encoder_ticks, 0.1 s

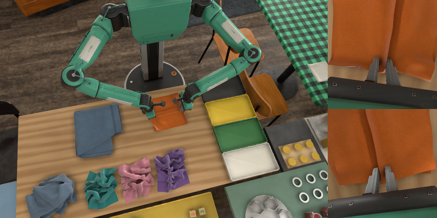R joints 89 39 -117 109 -96 52 -19, 510 -129 17, 0 23 -97, 100 0 0, 14. L joints 75 32 -100 106 -104 64 -13, 508 49 16, 0 -22 -97, -100 0 0, 15. Torso joints 641. Base. Camera 1034 -239 1293, -39 13 -91, 25 97 3
3056,2493,719,3292,954,2636,1828,14,2906,2407,912,3254,862,2780,1895,15,641,0,0,2048

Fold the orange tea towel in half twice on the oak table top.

3055,2488,717,3289,952,2640,1831,11,2903,2407,911,3254,858,2778,1896,12,641,0,0,2048
